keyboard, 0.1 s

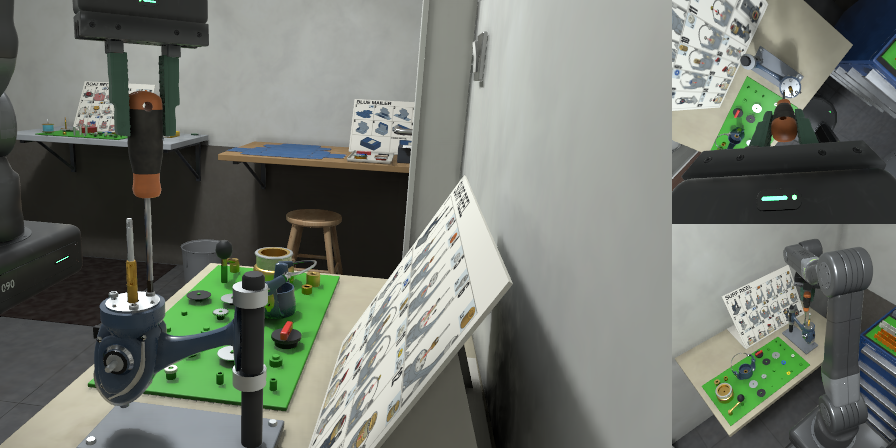R -179 48 544, 1 100 -4, -87 -1 -50, 31. Base. Camera 373, 1 25 97, 100 -5 0

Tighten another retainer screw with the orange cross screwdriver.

> a1 e7 x30
